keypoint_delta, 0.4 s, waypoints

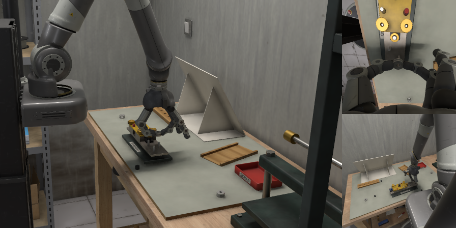R -30 603 1555, 1 100 1, 93 -1 37, 19, tips 0 -24 157, 30 95 176, 0 18 160, -30 101 174. Base. Camera 707, 1 32 95, 100 -3 0

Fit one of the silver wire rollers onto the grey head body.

R500514498513500504485501493t500505498i500500500m500492497r500500500 B500500500
